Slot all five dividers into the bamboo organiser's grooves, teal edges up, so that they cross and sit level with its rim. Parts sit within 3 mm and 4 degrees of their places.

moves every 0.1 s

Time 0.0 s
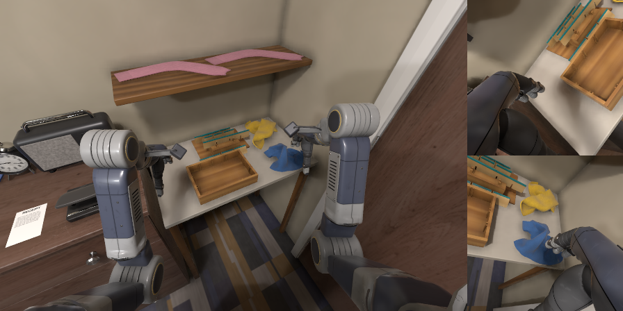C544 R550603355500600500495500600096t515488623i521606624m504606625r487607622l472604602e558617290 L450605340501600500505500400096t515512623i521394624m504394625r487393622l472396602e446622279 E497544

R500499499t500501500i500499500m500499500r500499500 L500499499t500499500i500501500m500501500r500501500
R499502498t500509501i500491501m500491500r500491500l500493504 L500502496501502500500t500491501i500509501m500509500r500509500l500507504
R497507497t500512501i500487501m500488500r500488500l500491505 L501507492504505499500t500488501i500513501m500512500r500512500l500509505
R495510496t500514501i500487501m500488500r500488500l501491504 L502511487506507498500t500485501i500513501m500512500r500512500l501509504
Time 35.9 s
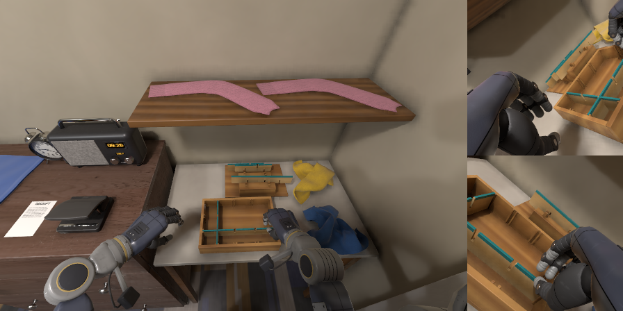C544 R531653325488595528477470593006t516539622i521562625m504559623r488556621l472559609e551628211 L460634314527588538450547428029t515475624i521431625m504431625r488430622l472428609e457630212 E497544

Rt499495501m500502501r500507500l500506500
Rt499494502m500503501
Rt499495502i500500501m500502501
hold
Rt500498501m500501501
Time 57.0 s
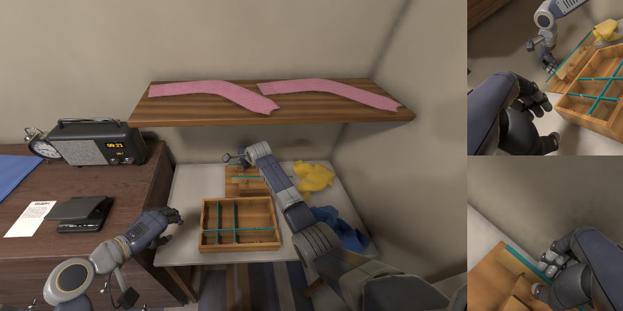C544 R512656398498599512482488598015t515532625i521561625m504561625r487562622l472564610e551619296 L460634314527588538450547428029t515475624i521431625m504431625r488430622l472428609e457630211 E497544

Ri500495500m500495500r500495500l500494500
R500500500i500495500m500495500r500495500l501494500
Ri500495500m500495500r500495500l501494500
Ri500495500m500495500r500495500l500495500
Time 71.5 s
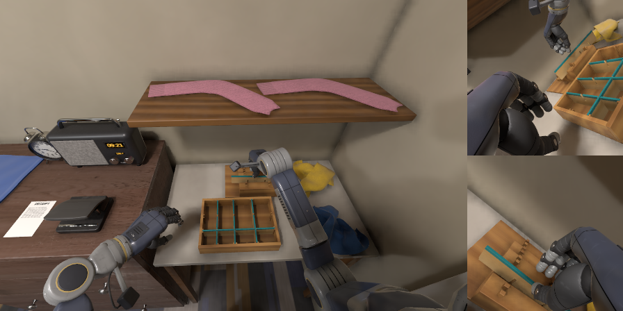C544 R521640372499599512488488598015t515532624i521561625m504562626r488562622l472564609e557629279 L460634314527588538450547428029t515475624i521431625m504431625r488430622l472428609e457630211 E497544

hold
R498503500499499499500
R497507500498498498500
R498508500498499498500
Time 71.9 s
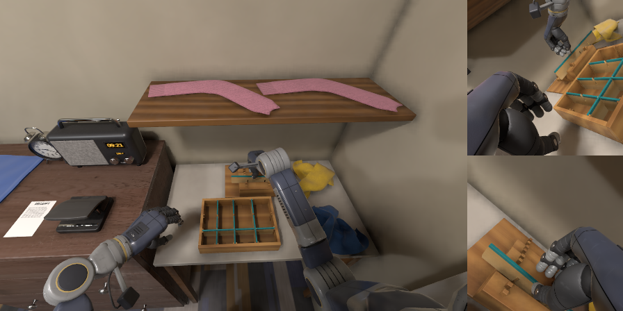C544 R520642373500599510486490598015t515532624i521561625m504562626r488562622l472564609e557629280 L460634314527588538450547428029t515475624i521431625m504431625r488430622l472428609e457630211 E497544

R499507499
R499506498
R500506498
R500506499
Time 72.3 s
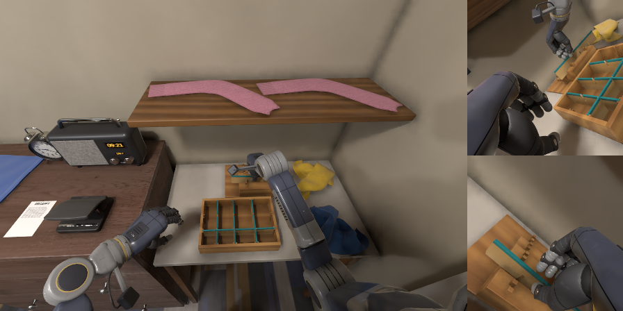C544 R520645372501600510486490599015t515532624i521561625m504562626r488562622l472564609e557629279 L460634314527588538450547428029t515475624i521431625m504431625r488430622l472428609e457630211 E497544

R501505499
hold
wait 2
R500500500t500505500i500495500m500494500r500495500l500496500
hold
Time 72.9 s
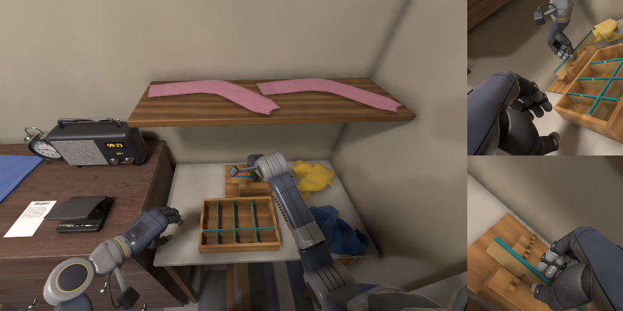C544 R520646373501600510486490599012t515533625i521560626m504560626r488561622l472563609e557630278 L460634314527588538450547428029t515475624i521431625m504431625r488430622l472428609e457630211 E497544

Rt500505500i500494500m500494499r500495500l501495500
R500499500t500505500i500494500m500494499r500495500l501495500
Rt500505500i500494500m500495500r500495500l500496500
Rt500507497i500495498m500499499r500493500l500493500
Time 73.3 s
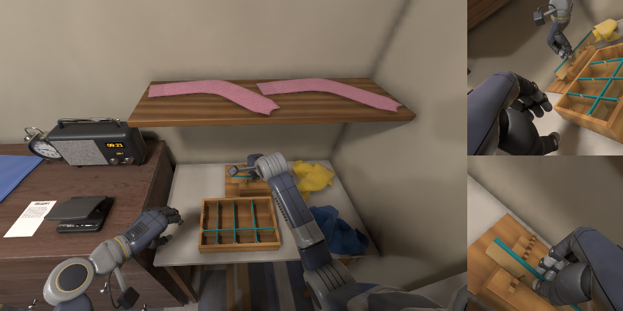C544 R520646373501599510486490599001t515538625i521555627m504553626r488554622l473556609e557630279 L460634314527588538450547428029t515475624i521431625m504431625r488430622l472428609e457630211 E497544

Rt502523490i499487494m501496497
R500497499t505536479i498480489m501492494
R500493499t506539477i498478488m501490495r501493497
R500490499t505538478i498476488m501489495r501492496l500499500
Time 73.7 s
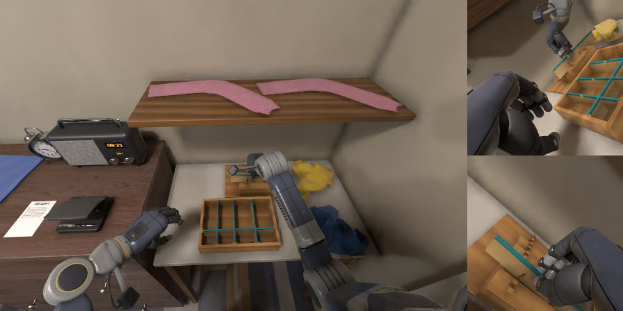C544 R520645373501600510486490599000t516541623i522555626m504553624r487551622l472551609e557629279 L460634314527588538450547428029t515475624i521431625m504431625r488430622l472428609e457630211 E497544

R500489500t504536478i497475487
R500487500m500489494
R500487500
R500489500
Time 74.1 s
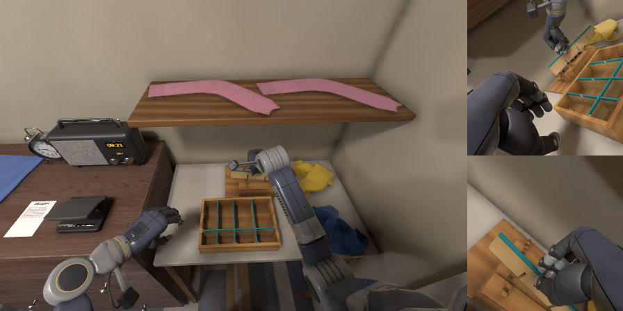C544 R520640373501599510486490599000t517541623i521555626m503552624r487548621l472550609e557628281 L460634314527588538450547428029t515475624i521431625m504431625r488430622l472428609e457630211 E497544

R500491500
hold
hold
hold
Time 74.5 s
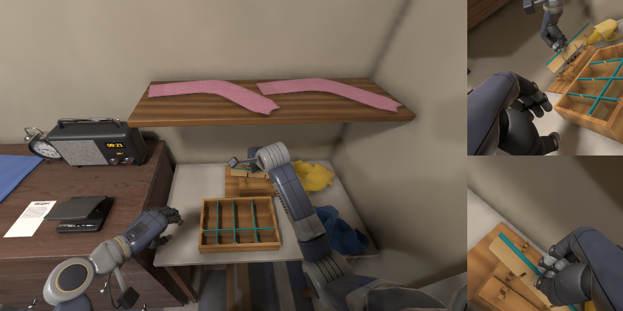C544 R520638373501600510486490599000t517541623i521555626m503552624r487548621l472550609e556628283 L460634314527588538450547428029t515475624i521431625m504431625r488430622l472428609e457630211 E497544

R499498490502492500500
R498496480503485500500
R498496477503483500500
R498498478502482500500t502536479i497474486m502491495
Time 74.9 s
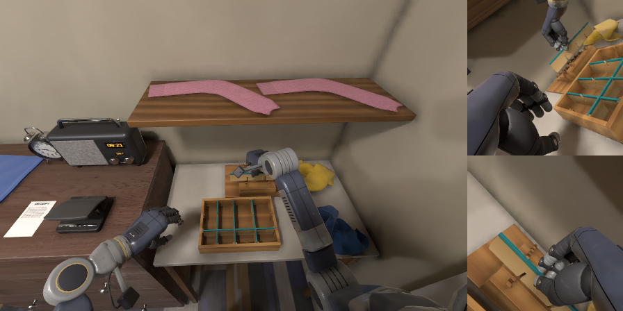C544 R519637367499599513469487594000t517541623i521555626m503552624r487548621l472550609e558630277 L460634314527588538450547428029t515475624i521431625m504431625r488430622l472428609e457630211 E497544

R498500480501482501500
R499501481500482501500
R499501482500482500500
R499501483500483500500
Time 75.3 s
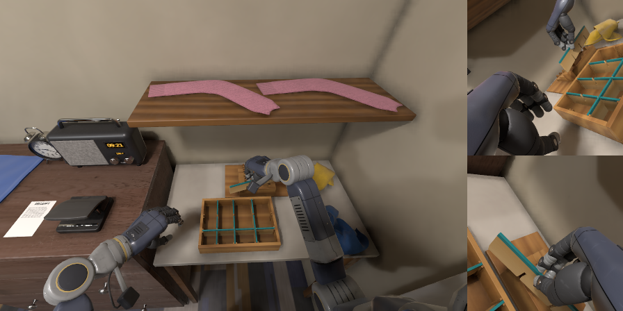C544 R519637359495599514444486582000t517541623i522555626m505552624r487548621l472550609e560632272 L460634314527588538450547428029t515475624i521431625m504431625r488430622l472428609e457630211 E497544

R499500484500483500500
R499499484500482500500
R499499485500482500500
R500500486500482500500
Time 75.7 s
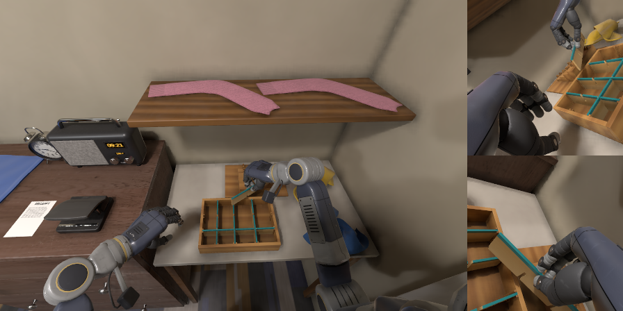C544 R518638352491599512424485564000t517541623i522555626m505552624r487548621l472550609e562633270 L460634314527588538450547428029t515475624i521431625m504431625r488430622l472428609e457630211 E497544

R500501487500482500500
R500501488500482499500
R499500488499482499500
R499500488499483500500
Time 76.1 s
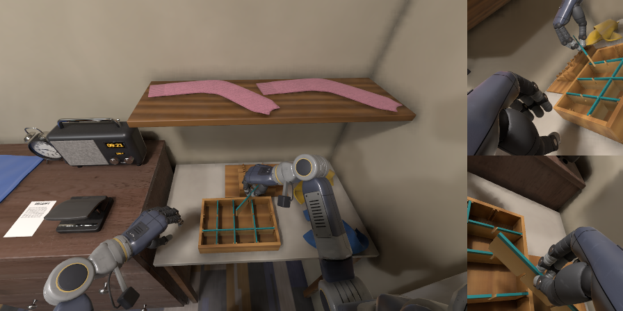C544 R518638347489599509409486540000t517541623i522555626m505552624r487548621l472550609e563632273 L460634314527588538450547428029t515475624i521431625m504431625r488430622l472428609e457630211 E497544

R499499489500483500500
R499500490500482500500
R499500490500482500500
R498500491500482499500t501535479i497473486r502494497
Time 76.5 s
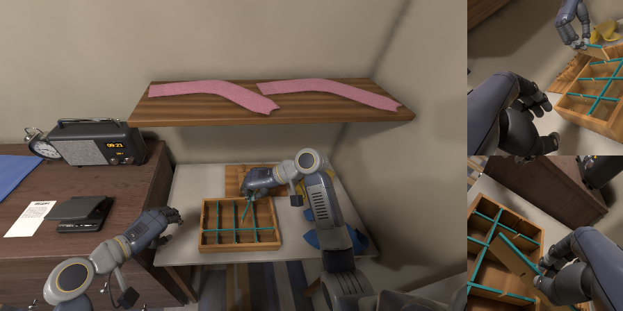C544 R517638342487599506402486514000t517541623i522555626m505552624r487548621l472550609e565630276 L460634314527588538450547428029t515475624i521431625m504431625r488430622l472428609e457630211 E497544

R498500493500483499500
R499500493499483500500
R499500494499482500500
R499500495500482500500e506490515
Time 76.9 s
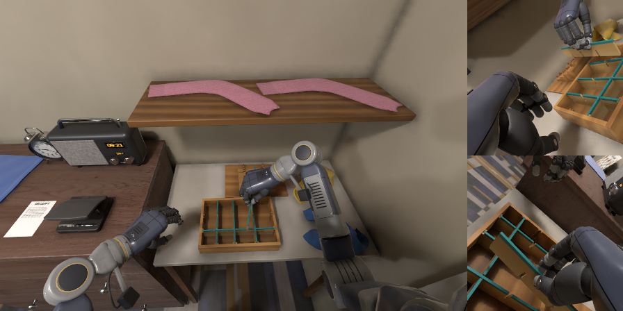C544 R517638340487599502402487487000t517541623i521555626m505552624r488548621l472550609e566627282 L460634314527588538450547428029t515475624i521431625m504431625r488430622l472428609e457630211 E497544

R499501496500483500500
R500501497500483499500
R498501497500482499500e504489517
R498500497500482499500e508487517
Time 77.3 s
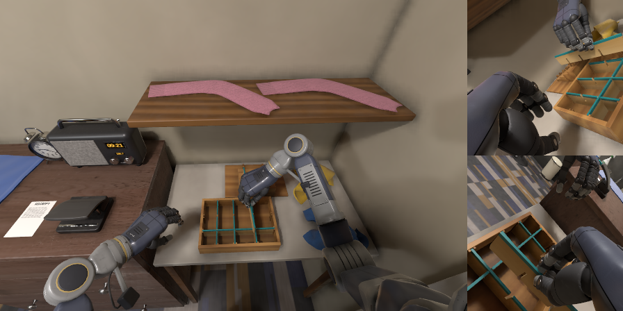C544 R516639338487599498409488461000t517541623i521555626m505552624r488548621l472550609e568623288 L460634314527588538450547428029t515475624i521431625m504431625r488430622l472428609e457630211 E497544

R499500497500483499500e509485517
R499501498501483500500e508484517
R499502498501482500500e506483517
R499501498500482499500t500535480r501495498e504482518
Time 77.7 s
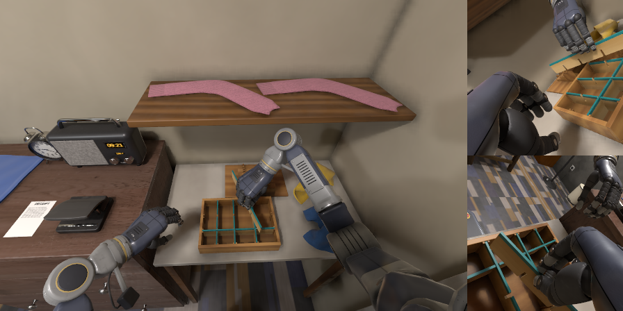C544 R516640338489599496422489438000t517541623i521555626m505552624r488548621l472550609e572616296 L460634314527588538450547428029t515475624i521431625m504431625r488430622l472428609e457630211 E497544

R499501498500483499500e503481518
R499502499500483500500e501481517
R500502499500482500500e499481516
R500502498500482500500e498481516
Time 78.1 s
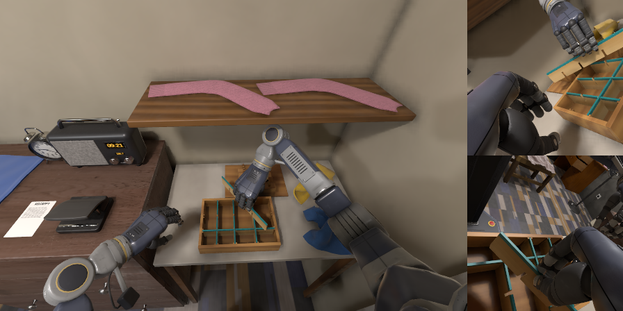C544 R516641337492599493442489419000t517541623i521555626m505552624r488548621l472550609e572607303 L460634314527588538450547428029t515475624i521431625m504431625r488430622l472428609e457630211 E497544

R500503498501483500500e497481515
R499503499501484500500e495483514
R499501499500490500500
R500500499
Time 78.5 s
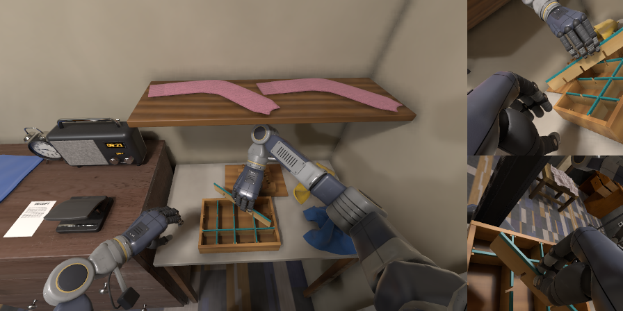C544 R515642337493599492461490409000t517541623i521555626m505552624r488548621l472550609e571601308 L460634314527588538450547427029t515475624i521431625m504431625r488430622l472428609e457630211 E497544

hold
hold
R500500499500493500500e497491506
R500501499500487500500e494483511
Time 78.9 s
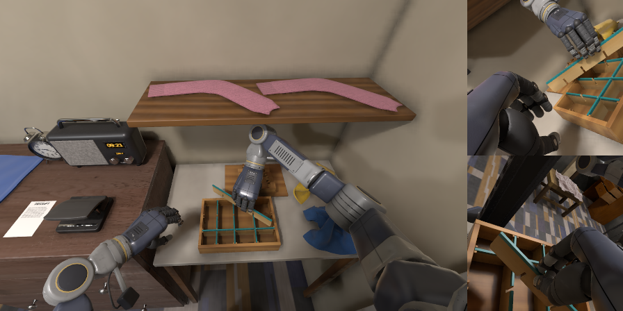C544 R515642337494599491468490406000t517541623i521555626m505552624r488548621l472550609e570599309 L460634314527588538450547428029t515475624i521431625m504431625r488430622l472428609e457630211 E497544

R500501500500485500500e491482512
R500500500499485501500
R500500500499485501500t499534481i498472485r500495497e489484510
R500501499500485500500e490479511
